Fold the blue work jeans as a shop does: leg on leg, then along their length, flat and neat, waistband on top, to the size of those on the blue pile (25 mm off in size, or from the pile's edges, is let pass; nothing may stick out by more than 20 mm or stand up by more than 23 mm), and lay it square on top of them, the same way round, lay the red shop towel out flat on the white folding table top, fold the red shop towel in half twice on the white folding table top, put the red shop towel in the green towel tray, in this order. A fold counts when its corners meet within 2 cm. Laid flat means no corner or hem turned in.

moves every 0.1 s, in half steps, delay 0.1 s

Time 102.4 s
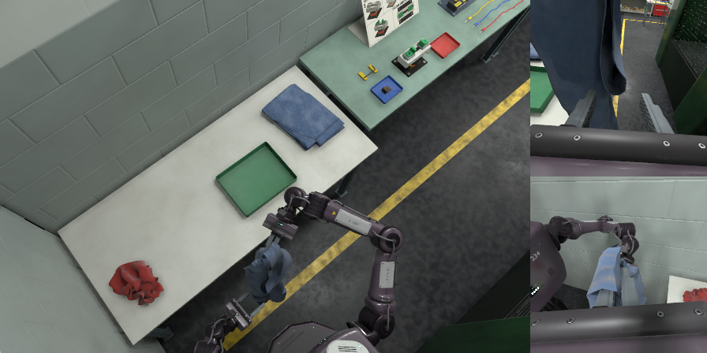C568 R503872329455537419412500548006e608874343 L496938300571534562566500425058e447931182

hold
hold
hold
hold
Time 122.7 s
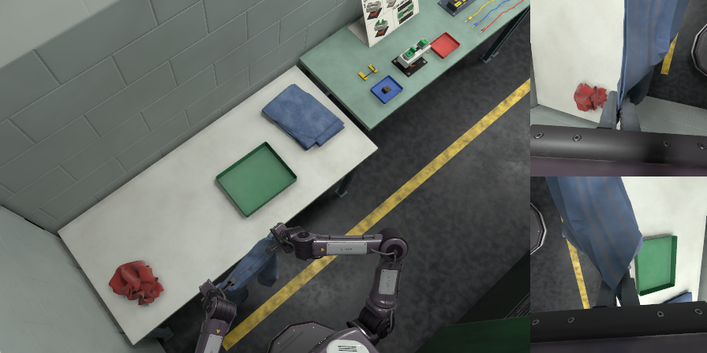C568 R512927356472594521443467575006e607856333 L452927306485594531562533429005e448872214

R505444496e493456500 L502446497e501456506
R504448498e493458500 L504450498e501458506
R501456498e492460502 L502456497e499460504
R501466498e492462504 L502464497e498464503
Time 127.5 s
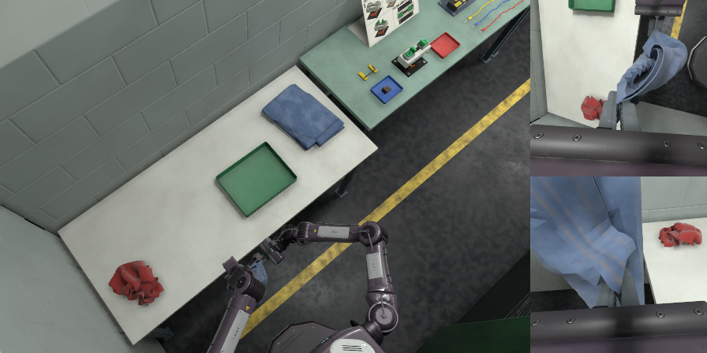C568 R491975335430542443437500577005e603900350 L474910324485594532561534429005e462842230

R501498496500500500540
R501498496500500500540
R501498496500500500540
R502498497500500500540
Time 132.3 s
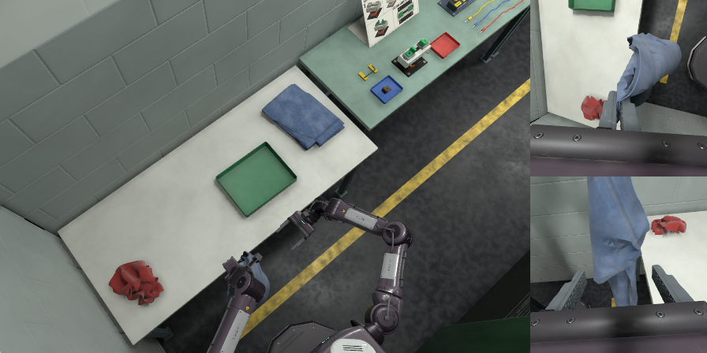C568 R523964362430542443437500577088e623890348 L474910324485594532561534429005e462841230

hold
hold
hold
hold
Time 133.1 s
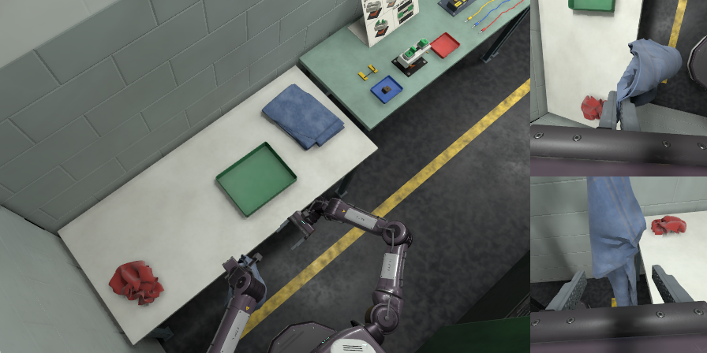C568 R523964362430542443437500577088e623890348 L474910324485594532561534429005e462841230

hold
hold
hold
hold
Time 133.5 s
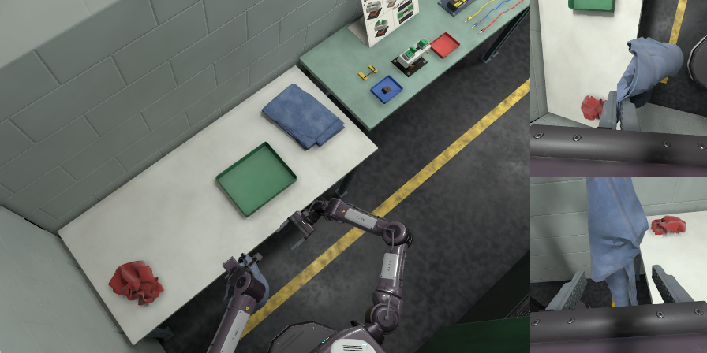C568 R523964362430542443437500577088e623890348 L474910324485594532561534429005e462841230

hold
hold
hold
hold
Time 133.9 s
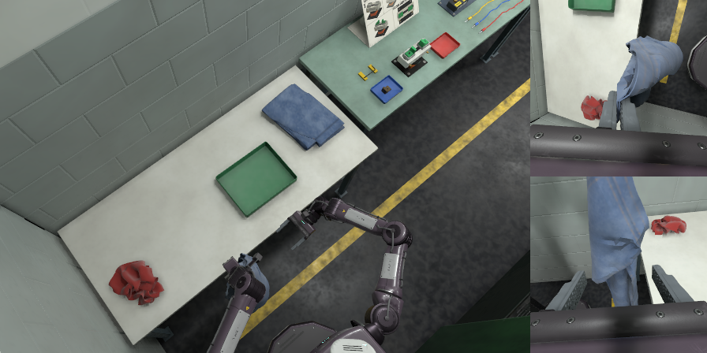C568 R523964362430542443437500577088e623890348 L474910324485594532561534429005e462841230

hold
hold
hold
hold
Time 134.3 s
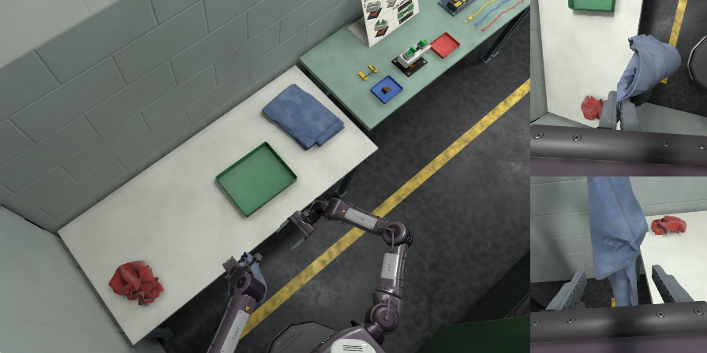C568 R523964362430542443437500577088e623890348 L474910324485594532561534429005e462841230

hold
hold
hold
hold
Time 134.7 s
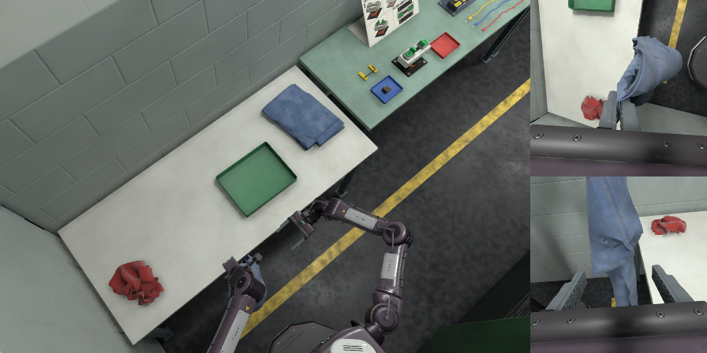C568 R523964362430542443437500577088e623890348 L474910324485594532561534429005e462841230

hold
hold
hold
hold
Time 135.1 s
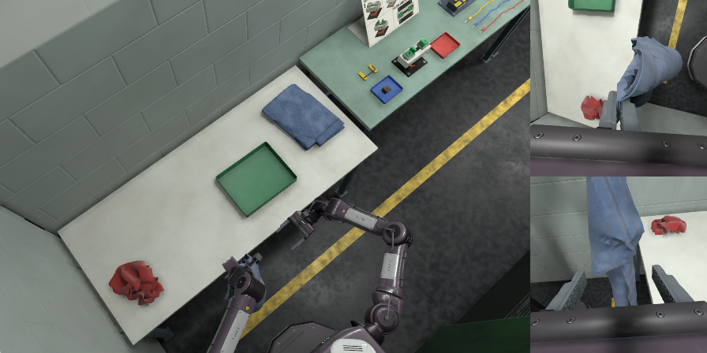C568 R523964362430542443437500577088e623890348 L474910324485594532561534429005e462841230

hold
hold
hold
hold
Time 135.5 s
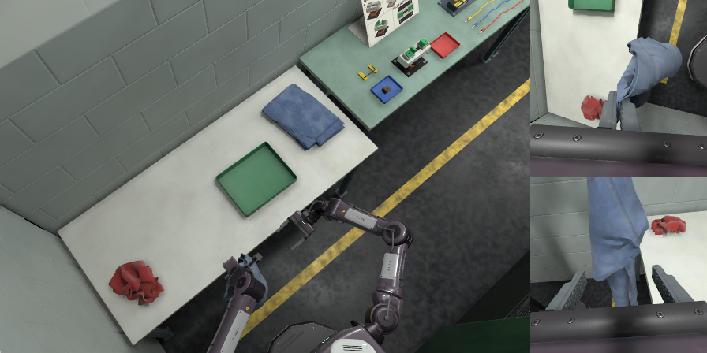C568 R523964362430542443437500577088e623890348 L474910324485594532561534429005e462841230

hold
hold
hold
hold
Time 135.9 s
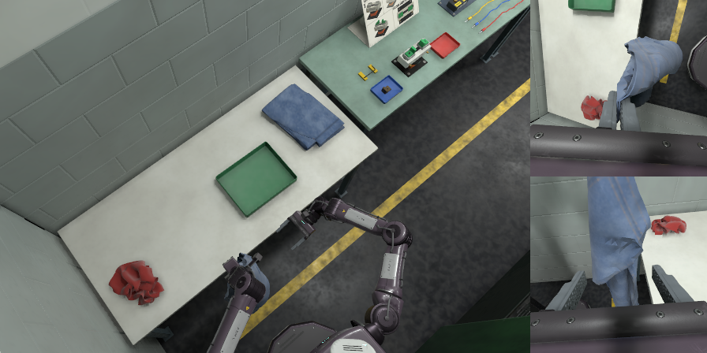C568 R523964362430542443437500577088e623890348 L474910324485594532561534429005e462841230

hold
hold
hold
hold
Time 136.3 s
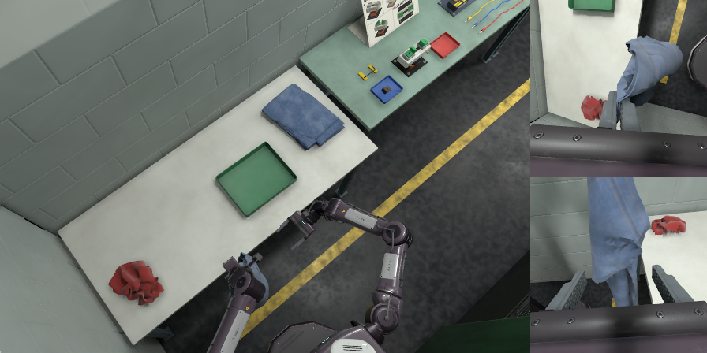C568 R523964362430542443437500577088e623890348 L474910324485594532561534429005e462841230

hold
hold
hold
hold
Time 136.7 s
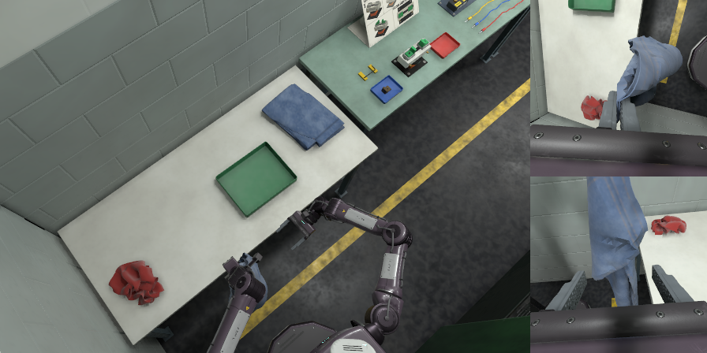C568 R523964362430542443437500577088e623890348 L474910324485594532561534429005e462841230

hold
hold
hold
hold
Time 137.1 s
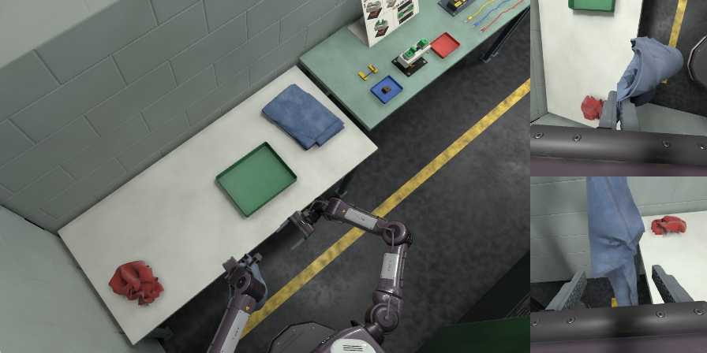C568 R523964362430542443437500577088e623890348 L474910324485594532561534429005e462841230

hold
hold
hold
hold
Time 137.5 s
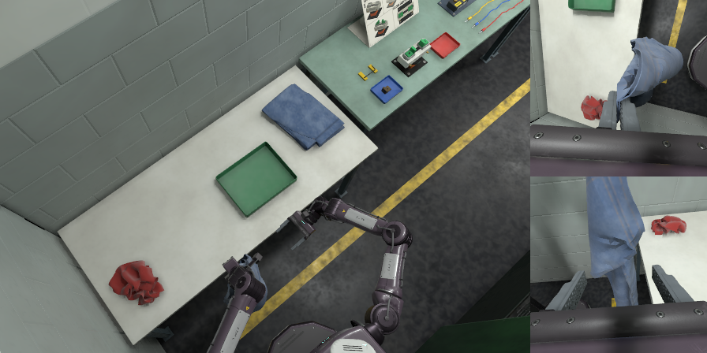C568 R523964362430542443437500577088e623890348 L474910324485594532561534429005e462841230

hold
hold
hold
hold
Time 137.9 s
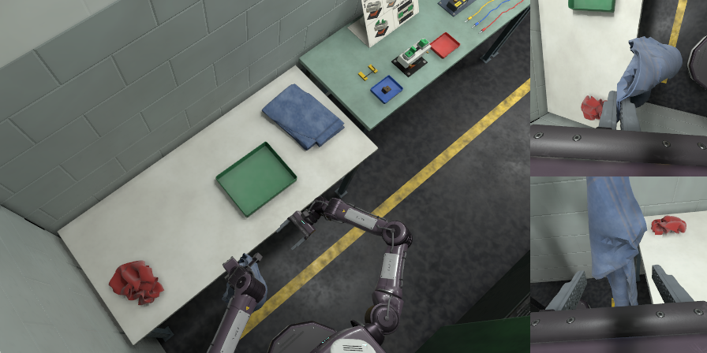C568 R523964362430542443437500577088e623890348 L474910324485594532561534429005e462841230

hold
hold
hold
hold
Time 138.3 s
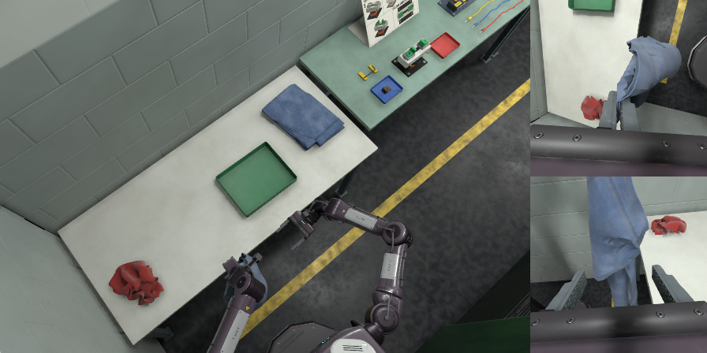C568 R523964362430542443437500577088e623890348 L474910324485594532561534429005e462841230

hold
hold
hold
hold
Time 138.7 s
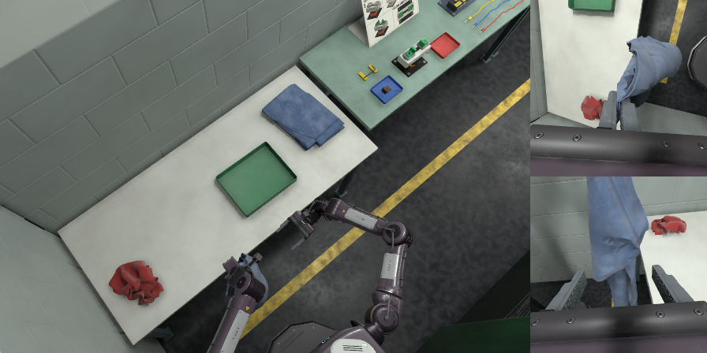C568 R523964362430542443437500577088e623890348 L474910324485594532561534429005e462841230

hold
hold
hold
hold
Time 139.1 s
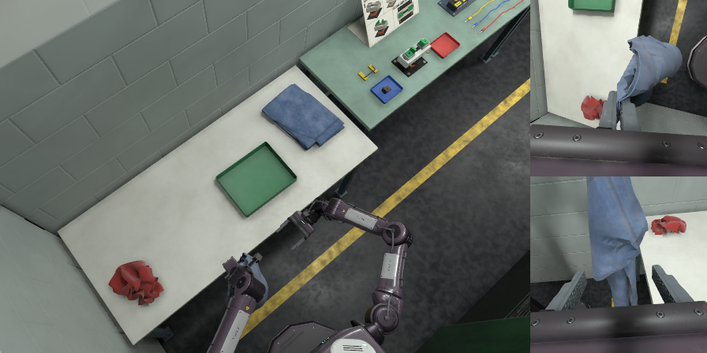C568 R523964362430542443437500577088e623890348 L474910324485594532561534429005e462841230

hold
hold
hold
hold
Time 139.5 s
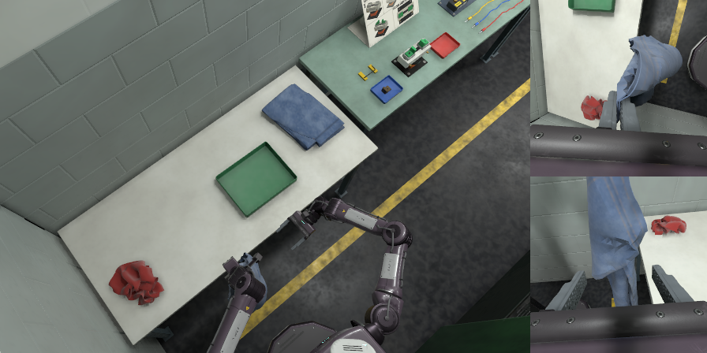C568 R523964362430542443437500577088e623890348 L474910324485594532561534429005e462841230

hold
hold
hold
hold
